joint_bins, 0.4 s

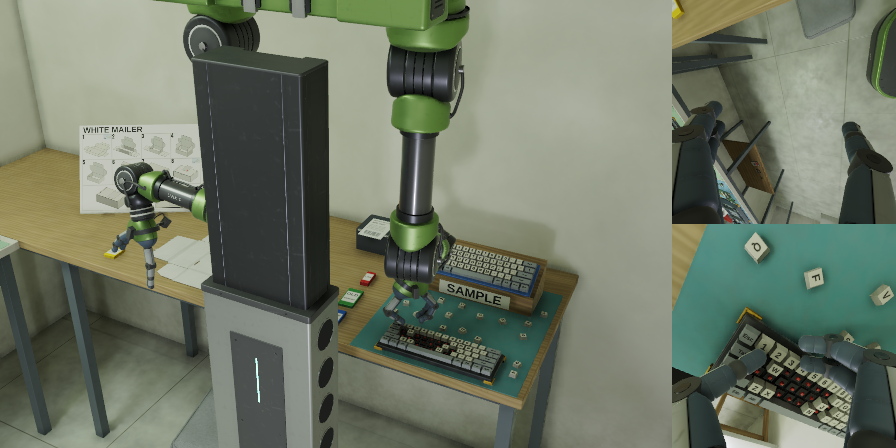R joints -11 -9 82 30 -93 54, 331 -126 834, 6 -6 -100, 67 -73 8, 32, tips 0 -26 130, 12 23 131, -12 23 131. L joints 91 -14 112 -13 -115 -18, 46 524 977, -4 36 -93, -27 -90 -33, 126, tips 0 75 145, 12 -74 147, -12 -74 147. Torso joints 833. Base. Camera -1126 -686 1933, 78 42 -47, 47 -88 0

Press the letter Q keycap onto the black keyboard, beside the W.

111 158 94 150 146 156 70 128 130 127 128 128 128 128 128 128 128 128 128 128 128 128 255 128 128 128 128 128 128 128 128 128 128 128 128 128
